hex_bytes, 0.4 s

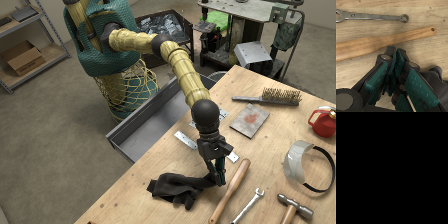R 79 709 274, 13 80 -59, -93 -10 -34, 2. Camera 1673, -10 77 63, 99 13 0

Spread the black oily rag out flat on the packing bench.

7F77FA7EF7F07FD8A6FFF
